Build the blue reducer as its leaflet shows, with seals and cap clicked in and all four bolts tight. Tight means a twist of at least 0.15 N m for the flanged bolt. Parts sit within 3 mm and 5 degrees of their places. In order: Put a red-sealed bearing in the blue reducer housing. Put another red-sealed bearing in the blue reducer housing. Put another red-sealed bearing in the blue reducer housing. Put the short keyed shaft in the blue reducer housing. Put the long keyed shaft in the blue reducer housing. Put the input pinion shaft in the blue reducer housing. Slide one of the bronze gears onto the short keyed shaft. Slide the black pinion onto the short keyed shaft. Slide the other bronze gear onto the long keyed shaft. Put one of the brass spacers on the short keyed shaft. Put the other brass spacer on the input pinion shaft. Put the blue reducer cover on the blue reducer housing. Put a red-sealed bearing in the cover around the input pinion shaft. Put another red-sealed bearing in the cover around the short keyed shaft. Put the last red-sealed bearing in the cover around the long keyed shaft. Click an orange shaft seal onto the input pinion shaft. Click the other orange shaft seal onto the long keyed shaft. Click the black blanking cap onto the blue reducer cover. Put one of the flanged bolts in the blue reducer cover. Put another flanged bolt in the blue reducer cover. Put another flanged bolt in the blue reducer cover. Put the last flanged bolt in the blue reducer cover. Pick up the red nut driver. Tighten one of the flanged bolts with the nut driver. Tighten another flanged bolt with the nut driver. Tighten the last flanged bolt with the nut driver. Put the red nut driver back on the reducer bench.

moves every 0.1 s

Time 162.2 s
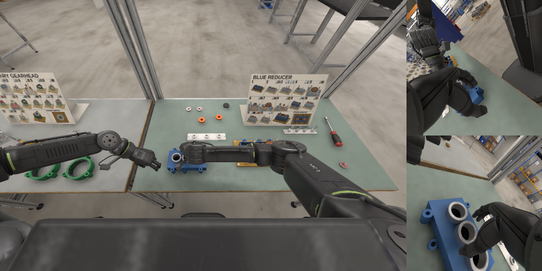C556 R481658325500600500449501586067t512499604i520579605m505578605r492534555l482533550e567600296 L443644305500600500401500515048t513491605i520431605m505431605r492466555l482467550e377563264 E500556

R501519499e497505496
R501512499
hold
hold
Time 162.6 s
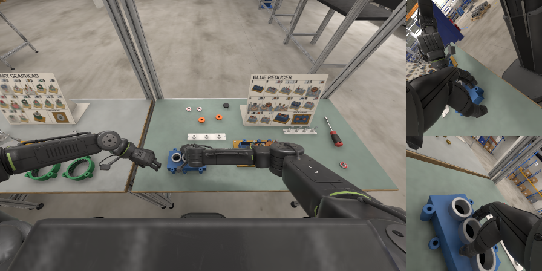C556 R481662325500600501449500586066t512499604i520579605m505578605r492534555l482533550e567602295 L443644305500600500401500515048t513491605i520431605m505431605r492466555l482467550e377563264 E500556

Rt500504500i500497500m500497500
R501501499t500509500i500491500m500491500
Rt500513500i500488500m500488500
Rt500513500i500488500m500488500
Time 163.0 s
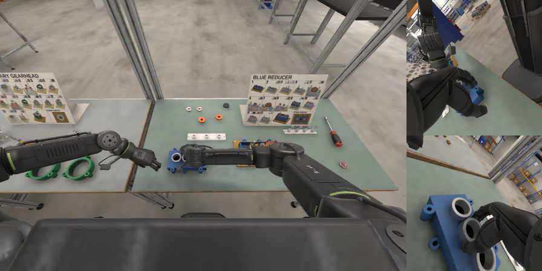C556 R481662325500600501449500586050t512507604i520570605m505569605r492534555l482533550e566602295 L443644305500600500401500515048t513491605i520431605m505431605r492466555l482467550e377563264 E500556

Rt501512500i500488500m500488500
Rt501499500i500488500m500489500
Rt501505500i499498500m500498500
Rt501519498i499494499m500494498r500500498l500500498
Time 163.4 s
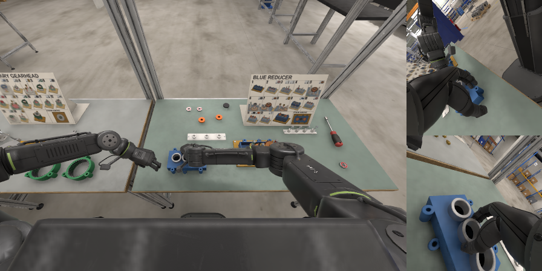C556 R480662325500600501449499586045t512507604i520565606m505564605r492534555l482533550e567602295 L443644305500600500401500515048t513491605i520431605m505431605r492466555l482467550e378563264 E500556

Rt502534493i498489497m500490496
R502499498t503536491i498486497m500486495r500500497l501500498
R501496499t503536490i498483496m500484495l501501498
R501490500i498482496m499483494r500500498
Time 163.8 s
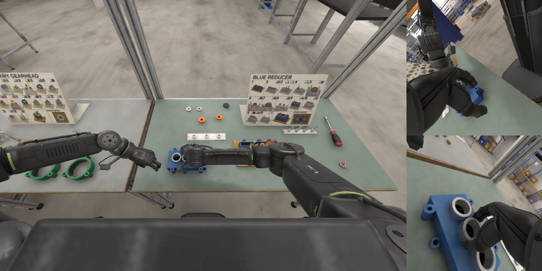C556 R481661324500600500449500586043t512510604i520566605m505565605r492534552l483533547e567602295 L443644305500600500401500515048t513491605i520431605m505431605r492466555l482467550e377563264 E500556

R501483500t503534490r500500498l500500498
R501478499
R501479498r500500498l500500498
R501482498
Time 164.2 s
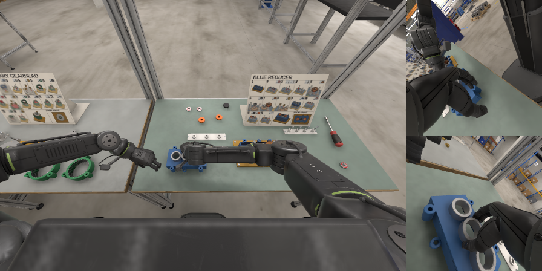C556 R481656324500600500449500586042t512510605i520566605m504565605r492534550l482533545e568600296 L443644304500600500401500515048t513491605i520431605m505431605r492466555l482467550e377563263 E500556

Rr500501498l500501498
hold
hold
hold
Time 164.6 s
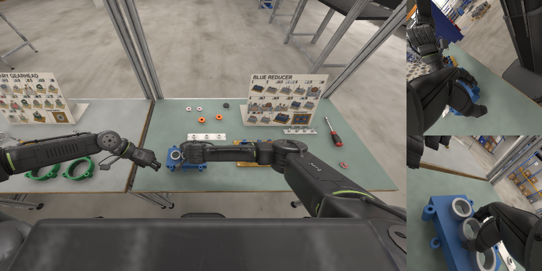C556 R481655324500600500449500586042t512510605i520566605m504565605r492534548l482534544e568600296 L443644304500600500401500515048t513491605i520431605m505431605r492466555l482467550e378563263 E500556

Rr500501499l500501499
R502490498 L501494498
R504478499 L501485498
R514465501e515483508 L501479499
